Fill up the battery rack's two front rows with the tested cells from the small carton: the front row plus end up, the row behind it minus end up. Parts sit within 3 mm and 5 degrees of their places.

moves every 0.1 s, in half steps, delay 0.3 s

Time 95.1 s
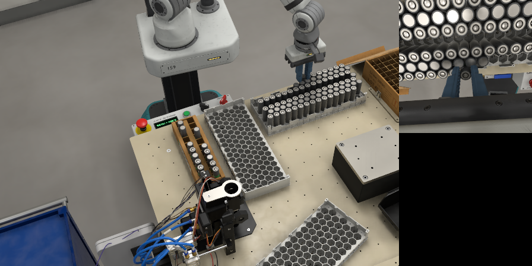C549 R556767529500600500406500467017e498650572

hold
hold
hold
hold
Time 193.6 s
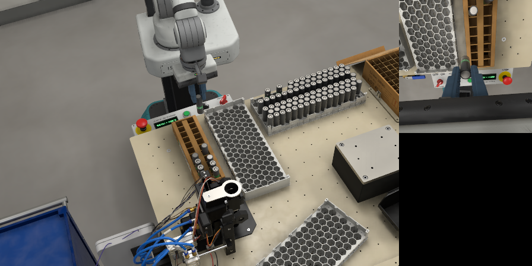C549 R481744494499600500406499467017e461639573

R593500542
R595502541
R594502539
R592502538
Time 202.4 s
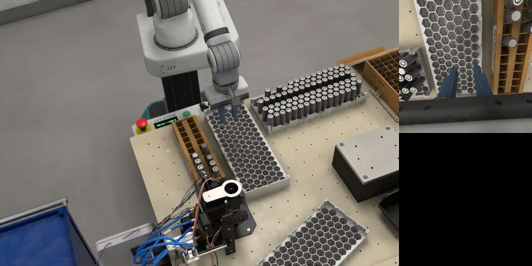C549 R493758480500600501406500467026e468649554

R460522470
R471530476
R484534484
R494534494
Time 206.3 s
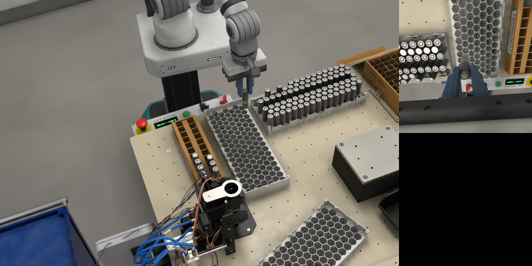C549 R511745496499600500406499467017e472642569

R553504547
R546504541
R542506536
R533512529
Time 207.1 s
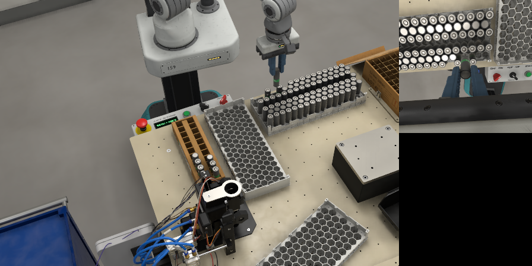C549 R535747517500600500406500467017e481642576

R500510500
hold
hold
hold
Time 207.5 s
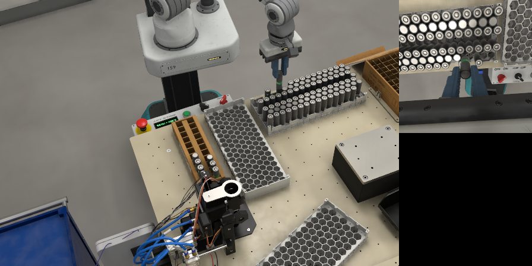C549 R536751518500600500406500467017e482643574

R500500500
R500502500
R499508498
R501514497
R501522497
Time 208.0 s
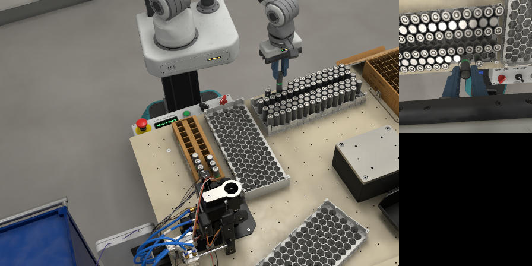C549 R536752518500600500406500467017e482643574

R500526500
R499526503
R499526503
R499526503
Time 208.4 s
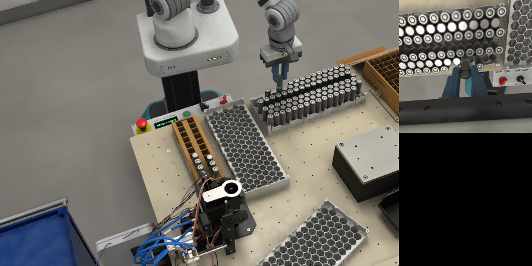C549 R537756518500600500406500467017e483644573

R498524501
R498518501
R500514500
R500510500
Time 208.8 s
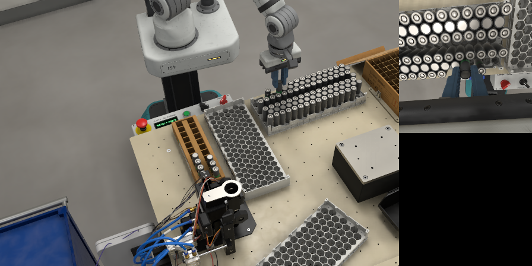C549 R536762518500600500406500467017e486645570

R500508500
R500504500
R500504500
hold
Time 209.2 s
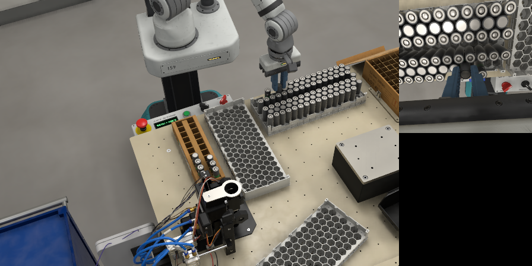C549 R536765518500600500406500467017e487646569

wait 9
R502500499
R501500497
R501502497
R500504500
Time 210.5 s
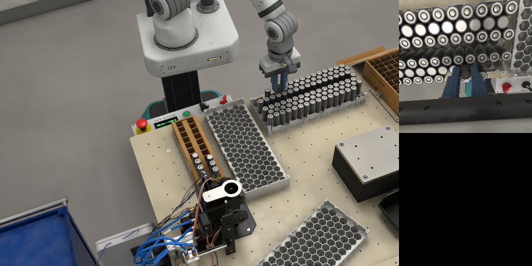C549 R536765518500600500406500467017e487646569

R501504502
R501504502
R500506500
hold
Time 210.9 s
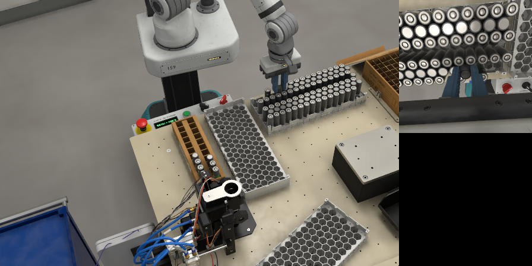C549 R536766518500600500406500467017e487647569

R500508500
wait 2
R500504500
R498502501
R498500501
hold
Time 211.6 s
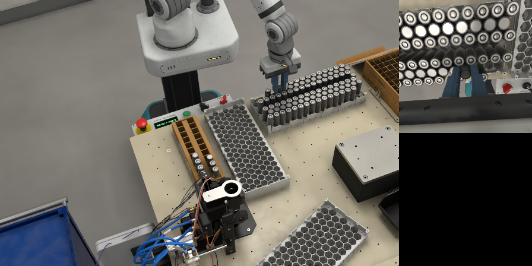C549 R536766518500600500406500467017e488647569

hold
R500500500
R498502501
hold
R500504500
hold
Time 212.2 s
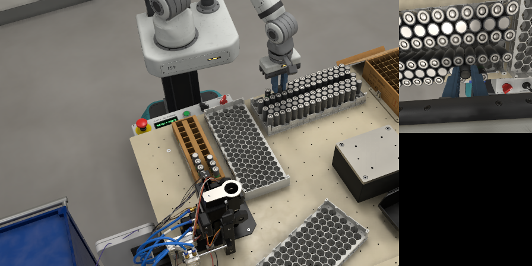C549 R536766518500600500406500467017e487647569

R500502500
hold
hold
R500500500500500500514
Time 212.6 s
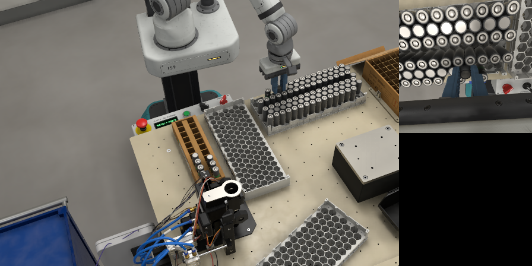C549 R536767518500600500406500467017e488647568

R500500500500500500509
hold
hold
hold
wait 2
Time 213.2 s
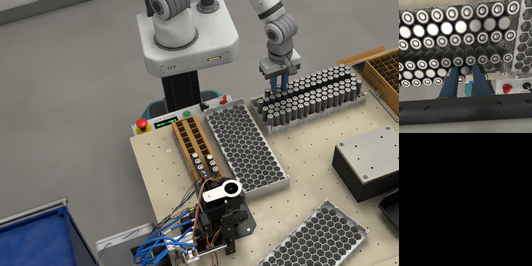C549 R536767518500600500406500467026e488647568

hold
R500492500
R500482500
R495470498
R486462490
R471466476
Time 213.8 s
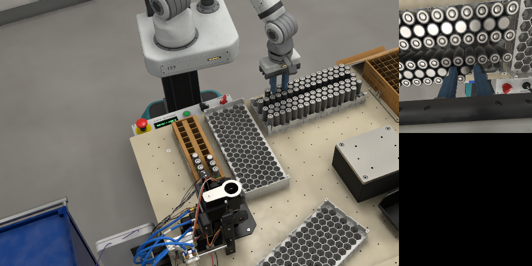C549 R536766518500600500406500467026e487647569

R456476460
R440488445
R429496436
R421500432
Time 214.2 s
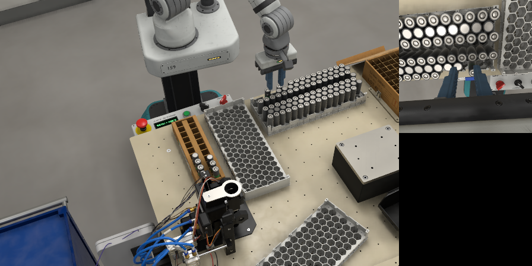C549 R530758513500600500406500467026e482644570

R420502430
R422500428
R421500426
R419500427
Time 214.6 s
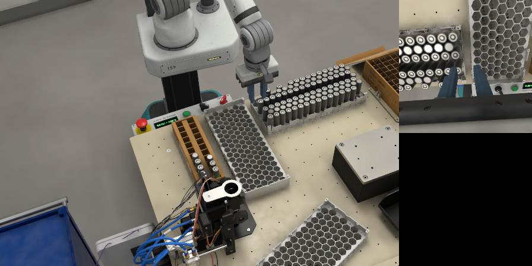C549 R514758499500600500406500467026e476645564

R418500429
R422500434
R427498437
R429498438
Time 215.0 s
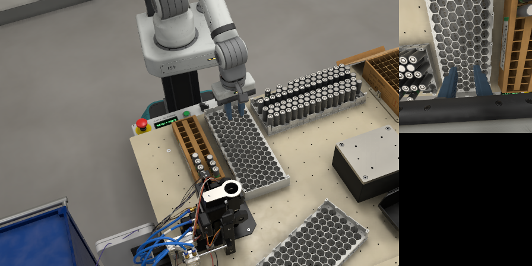C549 R499758485500600501406500467026e472647558

R433500441
R441506447
R447510453
R457520462
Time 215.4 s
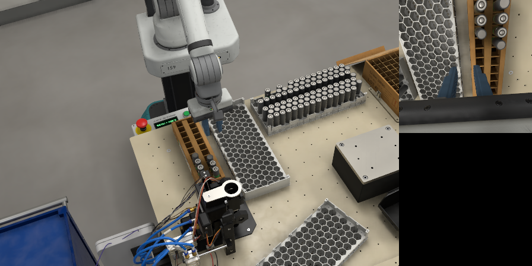C549 R483758471500600501406500467026e466651550

R467530471
R480534484
R491534493
R497530499
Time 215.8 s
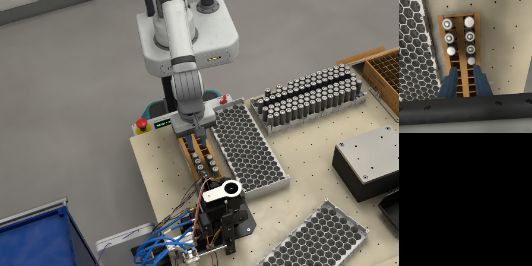C549 R472762461500600500406500467026e462657541

R500526500
R501516502
R500510500
R500504500
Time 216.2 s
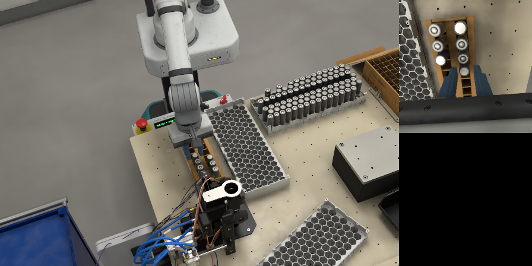C549 R471769460500600500406500467026e462660537

hold
R500498500500500500474
hold
R500500500
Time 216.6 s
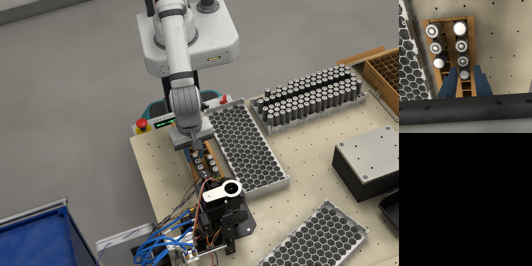C549 R471770460500600500406500467026e462660537

hold
hold
hold
R498492501
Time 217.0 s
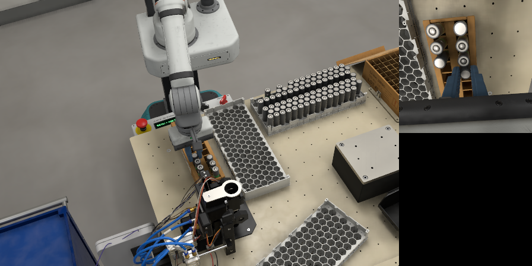C549 R471770460500600500406500467017e462660537

R498482501
R499464503
R501448502
R501436502
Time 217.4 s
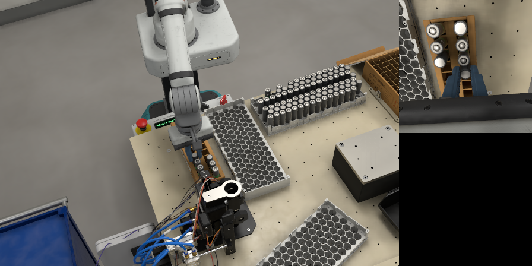C549 R471768460500600500406500467017e461659538

R501432502
R503432503
R512440511
R529454524
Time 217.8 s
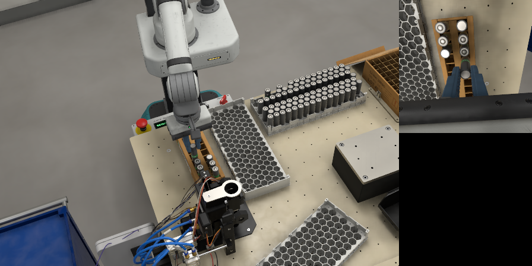C549 R471756460500600500406500467017e461655543

R547466538
R562480557
R573492568
R578500572
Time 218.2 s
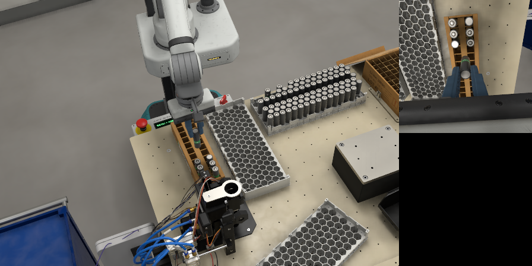C549 R477746465500600500406500467017e463650550

R579502574
R576502573
R576502571
R578500570
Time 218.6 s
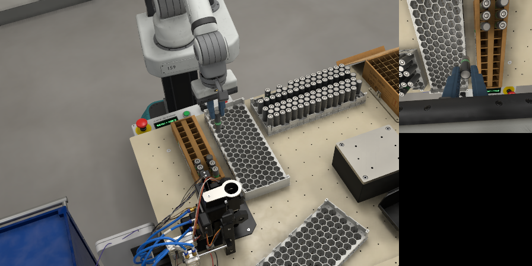C549 R493745480499600500406499467017e468645560

R576500571
R571498568
R567500563
R563500558
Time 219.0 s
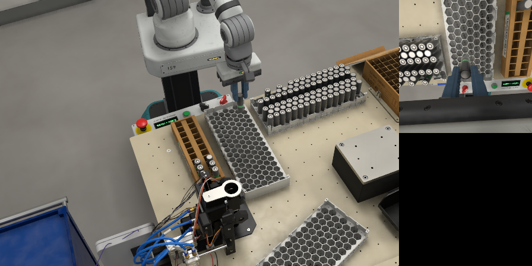C549 R508745494499600500406499467017e471643566

R556502552
R548502545
R541502539
R533508533
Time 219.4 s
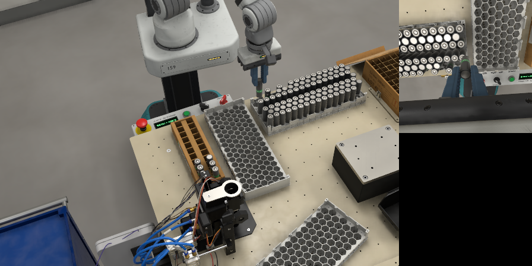C549 R523745508499600500406499467017e475641574

R526518525
R515524514
R506524506
R501516502
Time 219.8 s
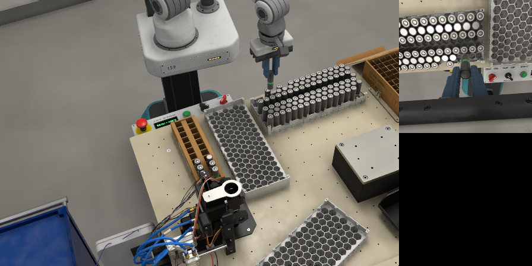C549 R530747516500600500406500467017e478641576

R500508500
R502504499
hold
hold
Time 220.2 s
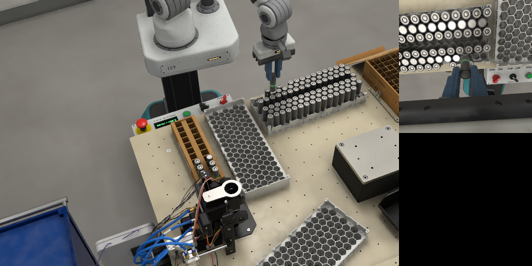C549 R531751516500600500406500467017e479642575

hold
R500500500
R502504499
R502510499
R500514500
R499520503
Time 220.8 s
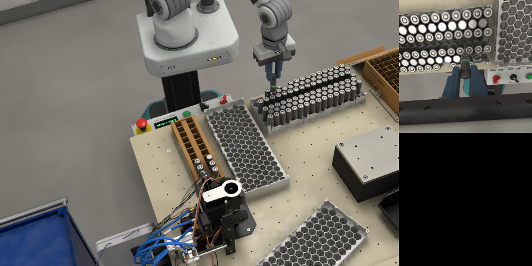C549 R532752516500600500406500467017e480642574

R499524503
R501528502
R500526500
R500524500
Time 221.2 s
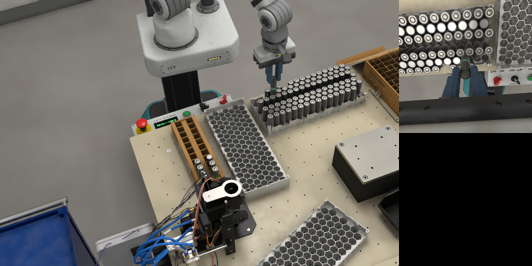C549 R532755516500600500406500467017e482643573

R498522501
R500518500
R500514500
R500510500
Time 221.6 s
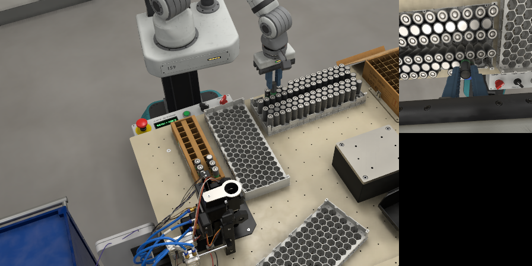C549 R532761517500600500406500467017e484645570

R498506501
hold
R500500500
hold
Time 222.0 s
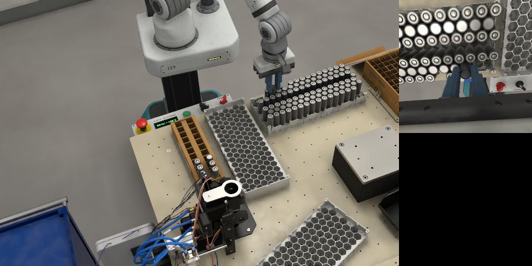C549 R532764516500600500406500467017e484645569

hold
R500500500
R500502500
R500504500
R500504500
R500504500
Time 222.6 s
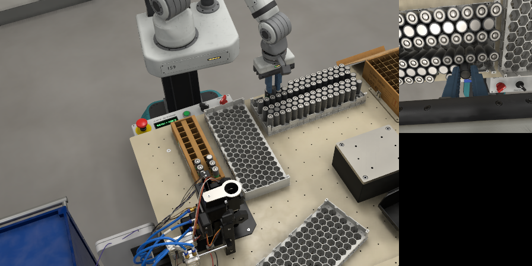C549 R532765516500600500406500467017e485646569

R500504500
R500504500
R500504500
R500504500
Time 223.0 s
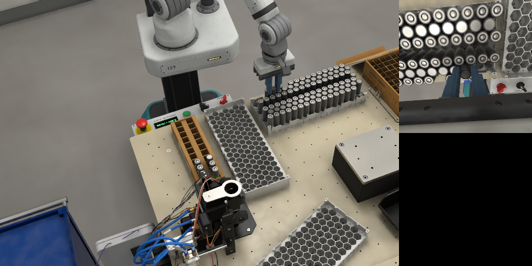C549 R532766516500600500406500467017e485646569

R500504500
hold
hold
R500500500500500500515
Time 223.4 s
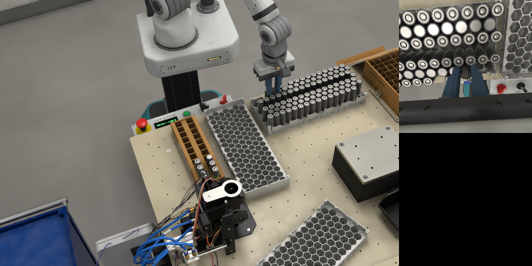C549 R532767516500600500406500467017e485646568

R500500500500500500509
hold
hold
hold
hold
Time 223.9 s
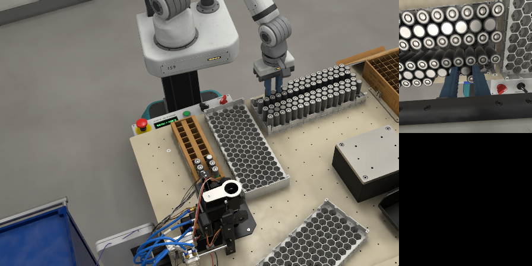C549 R532767516500600500406500467028e486646568

R500492500
R500484500
R497472499
R493464492
R480466479
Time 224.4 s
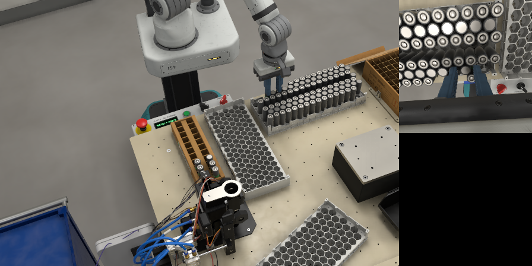C549 R532766516500600500406500467026e485646568

R468474464
R454486446
R443494433
R436498427
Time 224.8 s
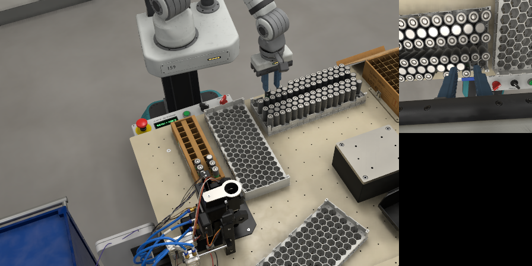C549 R528758512500600500406500466026e481644570

R436498425
R436500425
R435502423
R433502424
